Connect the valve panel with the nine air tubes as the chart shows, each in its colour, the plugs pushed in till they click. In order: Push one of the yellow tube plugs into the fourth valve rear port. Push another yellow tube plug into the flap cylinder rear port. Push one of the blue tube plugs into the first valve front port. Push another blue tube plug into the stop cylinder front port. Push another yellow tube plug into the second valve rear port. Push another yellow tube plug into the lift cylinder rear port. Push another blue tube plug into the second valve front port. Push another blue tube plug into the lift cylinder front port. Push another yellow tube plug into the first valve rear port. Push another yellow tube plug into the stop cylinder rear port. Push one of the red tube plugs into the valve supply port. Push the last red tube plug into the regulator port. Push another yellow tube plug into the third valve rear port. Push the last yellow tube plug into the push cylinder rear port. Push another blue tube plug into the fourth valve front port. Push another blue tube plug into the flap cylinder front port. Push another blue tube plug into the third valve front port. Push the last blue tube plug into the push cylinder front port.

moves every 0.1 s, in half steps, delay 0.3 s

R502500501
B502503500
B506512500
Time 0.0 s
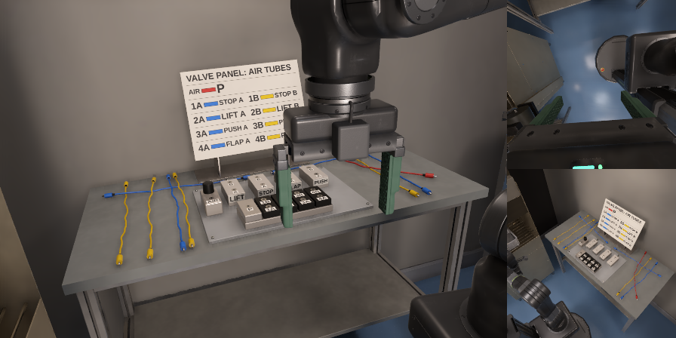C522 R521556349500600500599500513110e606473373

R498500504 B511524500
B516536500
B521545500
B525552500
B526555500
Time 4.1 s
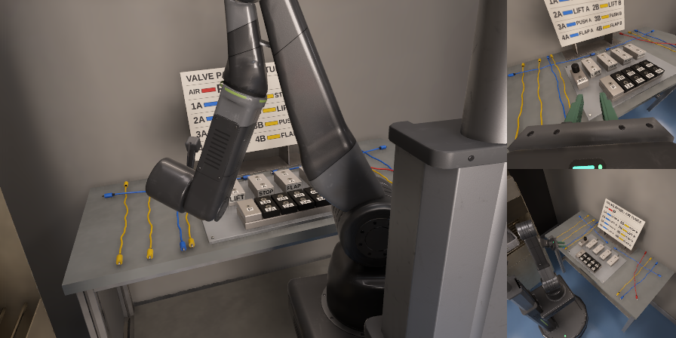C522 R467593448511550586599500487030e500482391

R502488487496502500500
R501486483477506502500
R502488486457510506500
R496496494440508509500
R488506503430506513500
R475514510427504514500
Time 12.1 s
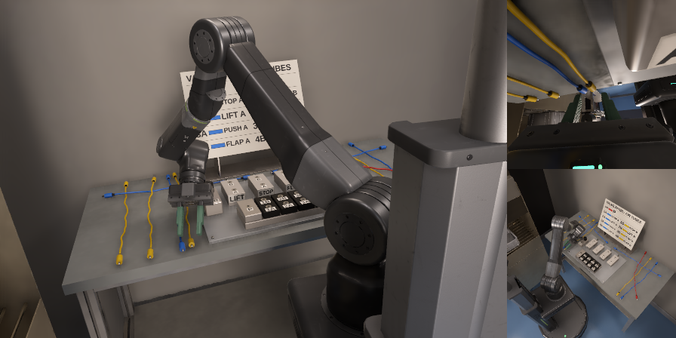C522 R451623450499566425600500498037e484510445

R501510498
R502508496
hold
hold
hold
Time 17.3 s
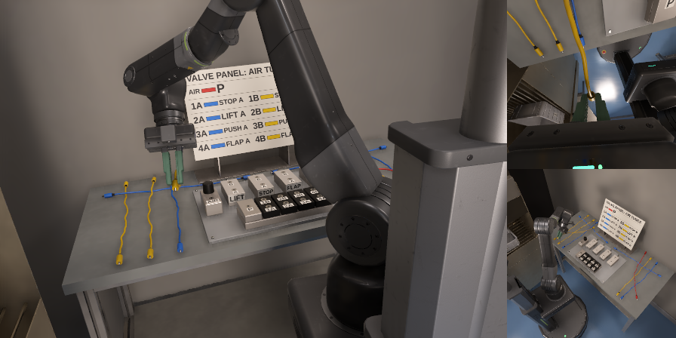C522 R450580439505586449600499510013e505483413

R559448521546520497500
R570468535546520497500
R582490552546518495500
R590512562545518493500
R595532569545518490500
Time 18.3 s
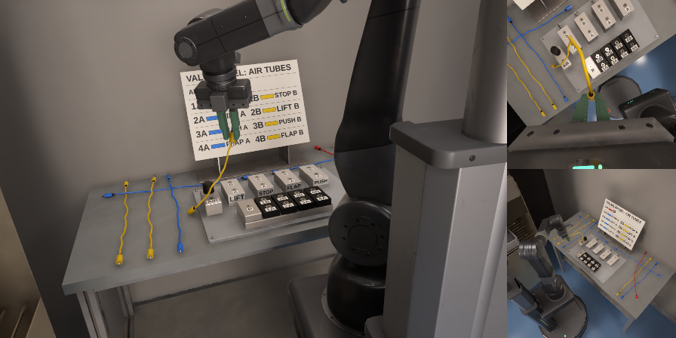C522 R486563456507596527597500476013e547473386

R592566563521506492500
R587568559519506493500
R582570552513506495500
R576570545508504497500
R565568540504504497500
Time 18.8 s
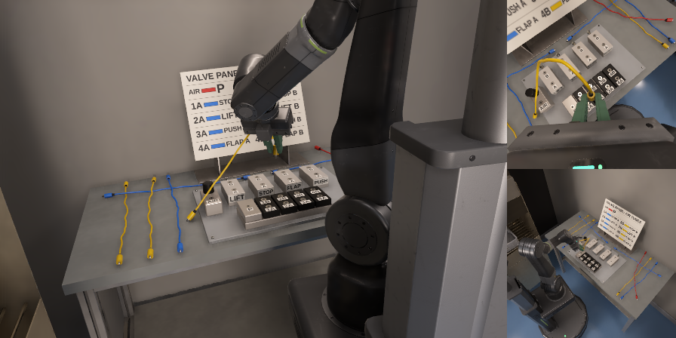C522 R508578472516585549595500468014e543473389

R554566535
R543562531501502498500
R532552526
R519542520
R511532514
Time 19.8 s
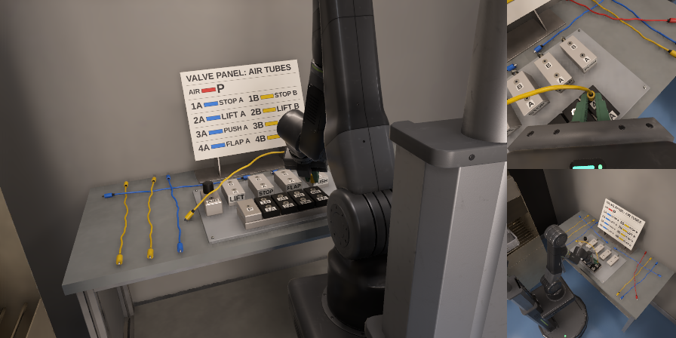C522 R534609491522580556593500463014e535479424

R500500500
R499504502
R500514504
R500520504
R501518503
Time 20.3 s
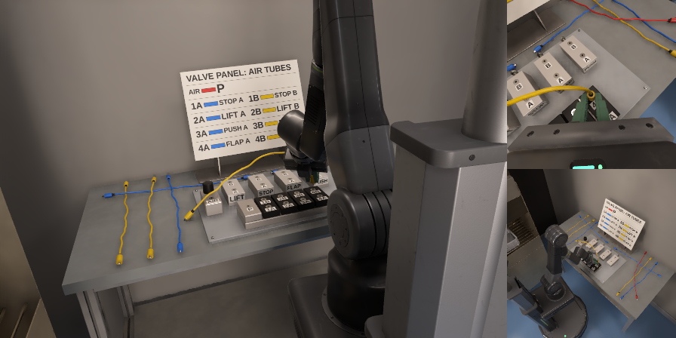C522 R534609491522580556593500463014e535479424

R501510503
R502504505
R502506505
R500508504502500501500
R499514502
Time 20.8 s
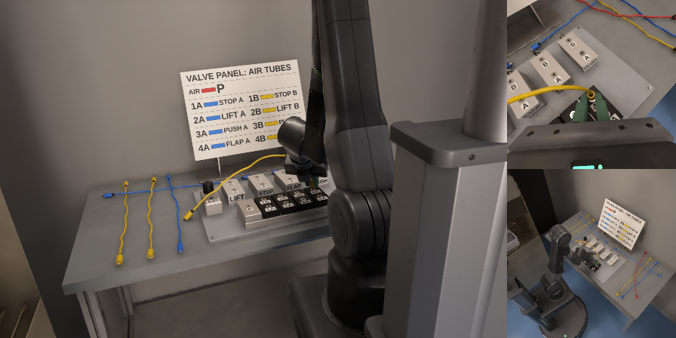C522 R534613493522580556593499463014e535481430

R498522499
R498524499
R498520499
R498514499
R500506500
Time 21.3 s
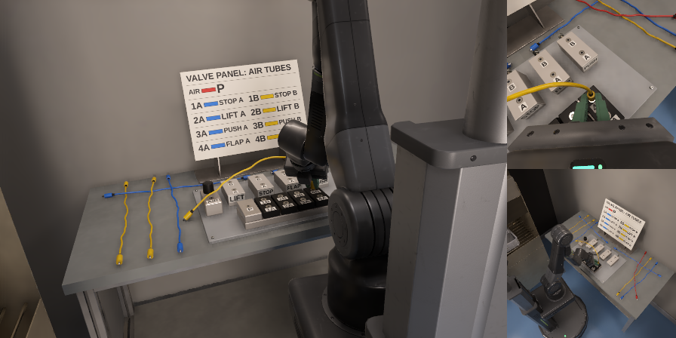C522 R534614493523579557593500463014e535483433

R500502500
hold
hold
R500502500497500501522
hold
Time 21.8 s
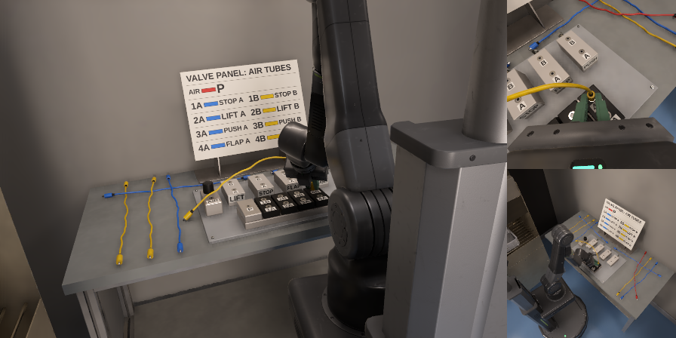C522 R534615493523579557593500463014e535483433

hold
hold
R501498498
R500492496
R497486492
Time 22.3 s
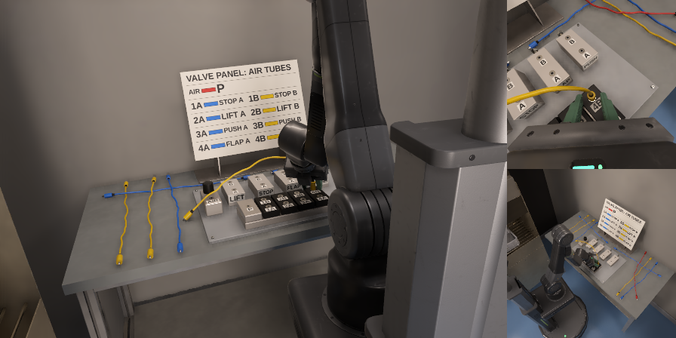C522 R534615493522580556593500463036e535483433

R491468482
R482448472503500499500
R472438467503498499500
R462440469
R447446477500498500500
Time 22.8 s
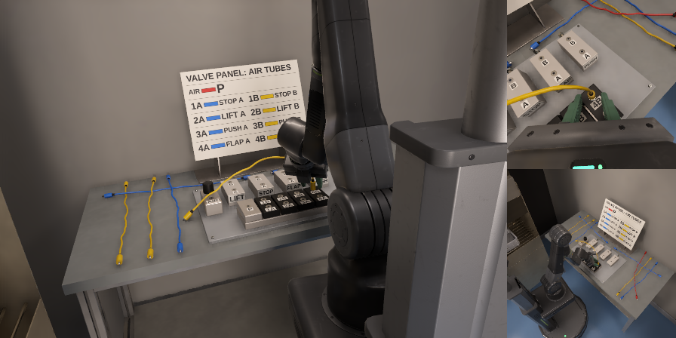C522 R533612491522580556593500463036e535481428

R430454485497496501500
R414462495492496503500
R400468501487496505500
R387478504480496506500
R384486503474496508500
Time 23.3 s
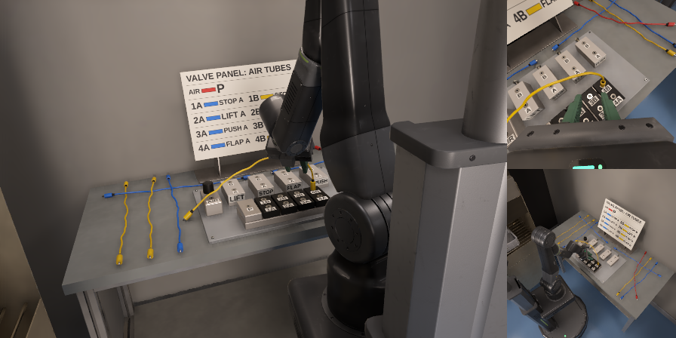C522 R520596484520580557594500466036e532475406

R384498503466492511500
R384506503464490512500
R385514501459490512500
R389520496456488513500
R394528494455486512500
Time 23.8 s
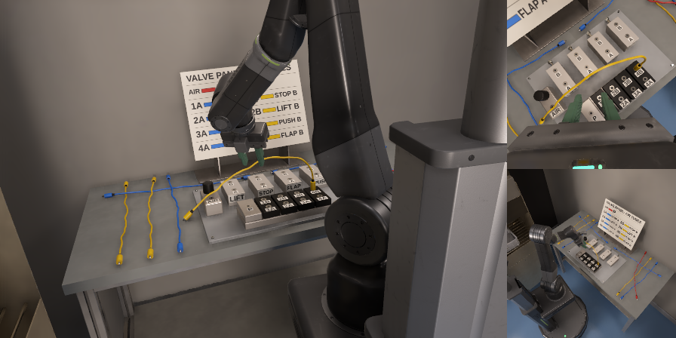C522 R490591485513591540596500471036e523476407

R401536493454486509500
R410544495452486508500
R419550497452488508500
R437556501459490507500
R456560504467492504500
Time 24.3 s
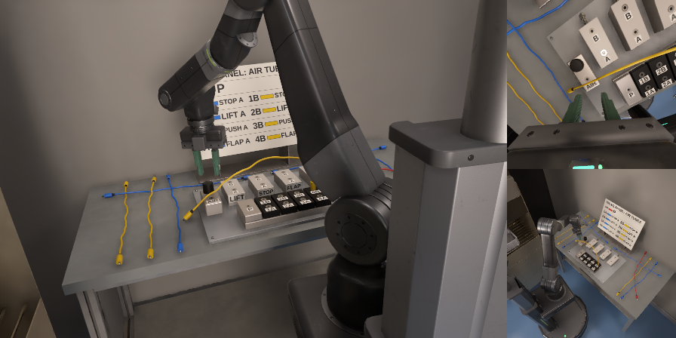C522 R460597484501600502598499482036e504486422

R476558504477496502500
R488552501488498501500
R498534499
R501516498499500502500
R503506499
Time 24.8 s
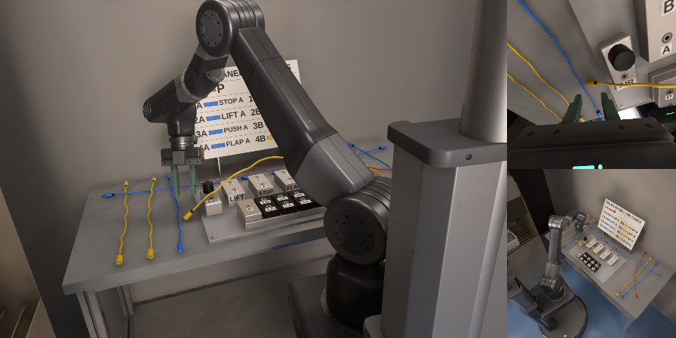C522 R443613485498595468600499492036e488504441

hold
hold
hold
R504488502500502500494
R505480504500506500500
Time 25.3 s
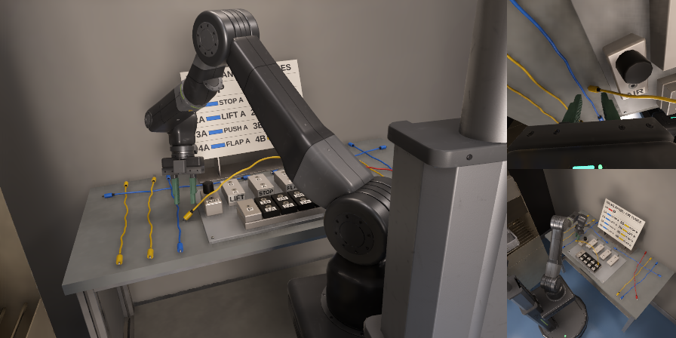C522 R443618485497594466600500492036e486507443

R505476504504524500500
R502476501507546499504
R503472495508564497500
R504472491506574496500
R504472486506578496500
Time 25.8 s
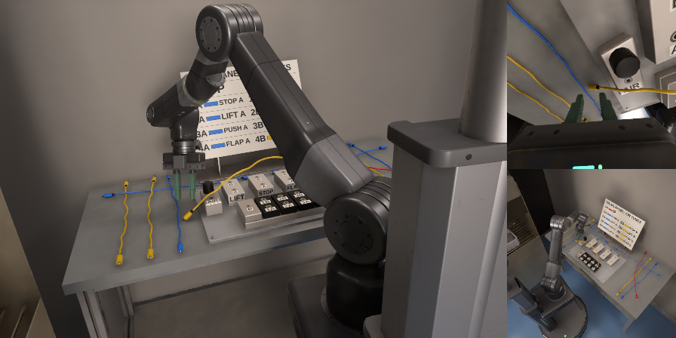C522 R443615486495594467599500484029e488505442

R505476485506578496500
R503492488504574495500
R503512495504566495500
R501538498504546495500
R499552497501526498500
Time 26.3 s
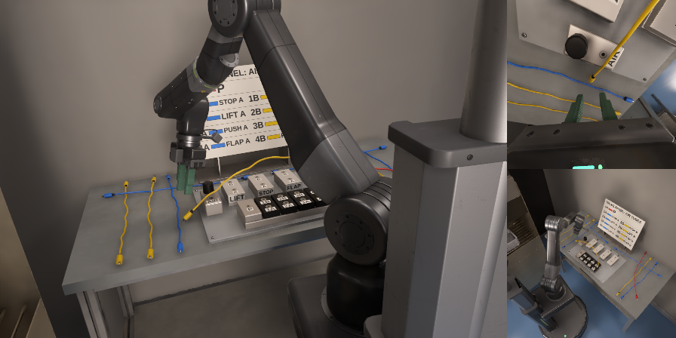C522 R443608483480597484561500421030e496494433

R500544500
R503522499500502500500
R504508497
hold
hold
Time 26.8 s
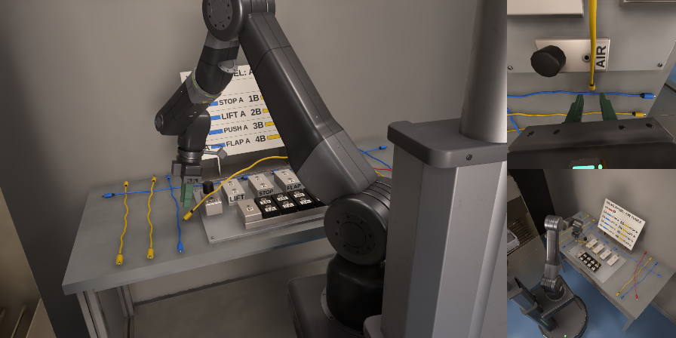C522 R443618483478597491535499406030e494496433

hold
R503508499502500496500
R505520498503500493500
R504526495
R504526497
R504520500
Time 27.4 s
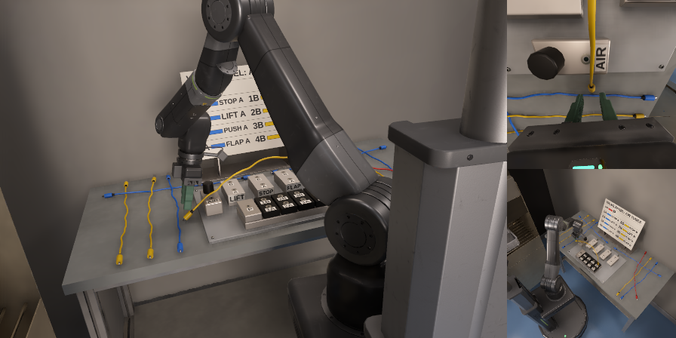C522 R443619483479598492535500406030e493496433

R503510499
R504504497
hold
R501498498
R501498498501498498500
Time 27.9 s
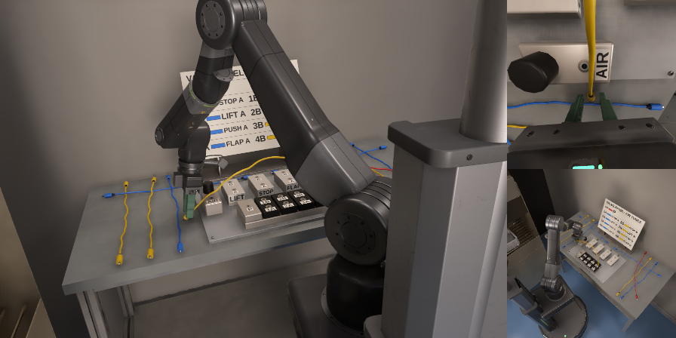C522 R443625482482598493535500406030e490499435

hold
hold
R503498499502500501470
hold
hold
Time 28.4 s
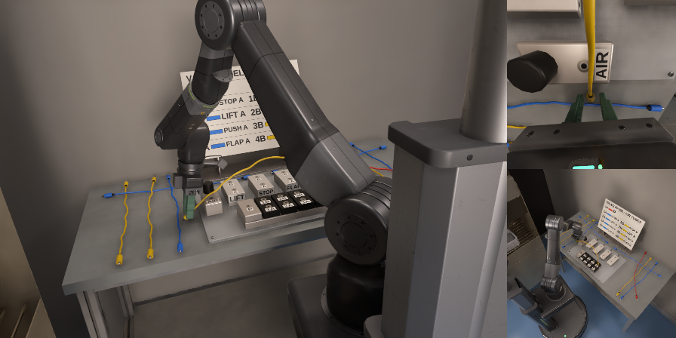C522 R443626482483598493536500407030e490499435

hold
hold
hold
R503496499
R503490499
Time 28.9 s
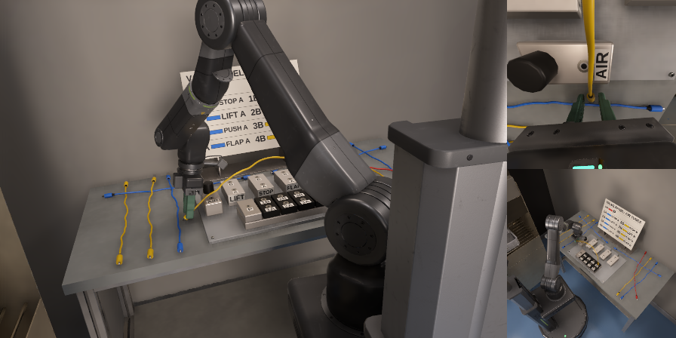C522 R444626482482598494536500407015e490499435

R503480499500502500500
R507454503501504498500
R513430510503506495500
R527416526503512488500
R541412544505520480500
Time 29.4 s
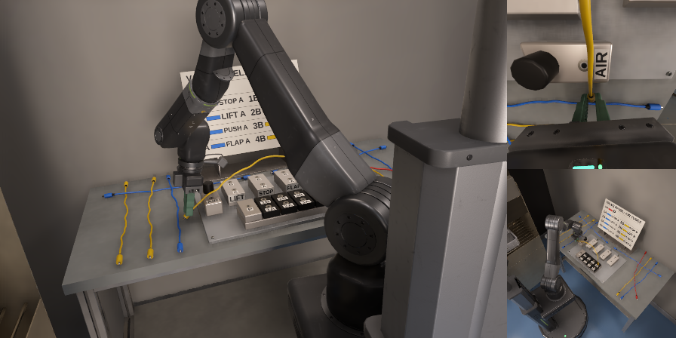C522 R444624482482598494535500406013e491498434

R561420558507526472500
R578432568506530468500
R592446577506532463500
R602460584504532458500
R606472584503532457500
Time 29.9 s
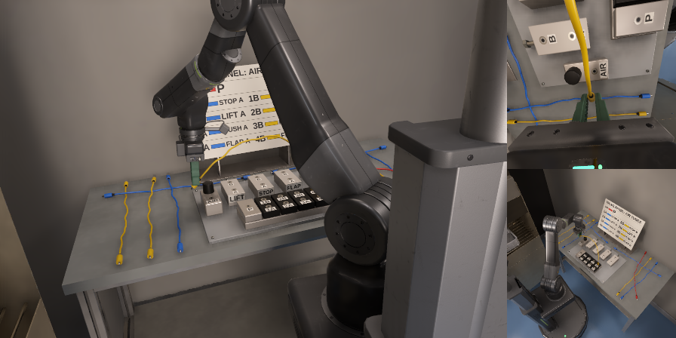C522 R453603491496600499522500402013e499492430

R609480583500532458500
R611492579497532459500
R611504575494532462500
R607518564494528466500
R600532554494524471500
